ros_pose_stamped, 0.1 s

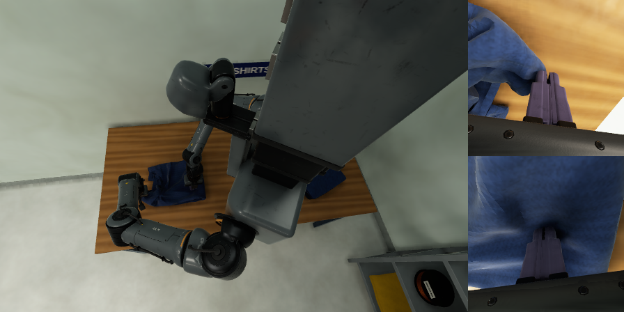R 342 -48 22, 8 19 -98, -80 -58 -18, 2. L 567 122 71, 23 4 -97, 79 58 21, 2. Base. Camera 55 273 1271, 10 -44 -89, -93 -37 8
right_pose: {position: {x: 0.3416, y: -0.0477, z: 0.0221}, orientation: {x: -0.889, y: 0.447, z: 0.005, w: 0.102}}
right_gripper: {position: 0.0015}
left_pose: {position: {x: 0.5674, y: 0.1220, z: 0.0713}, orientation: {x: 0.452, y: 0.885, z: 0.070, w: 0.092}}
left_gripper: {position: 0.0021}
base: {forward: 0.0000, left: 0.0000, turn_left: 0.000}

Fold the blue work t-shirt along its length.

right_pose: {position: {x: 0.3398, y: -0.0485, z: 0.0179}, orientation: {x: -0.889, y: 0.447, z: 0.005, w: 0.101}}
right_gripper: {position: 0.0060}
left_pose: {position: {x: 0.5672, y: 0.1227, z: 0.0712}, orientation: {x: 0.452, y: 0.884, z: 0.071, w: 0.093}}
left_gripper: {position: 0.0012}
base: {forward: 0.0001, left: 0.0001, turn_left: 0.000}
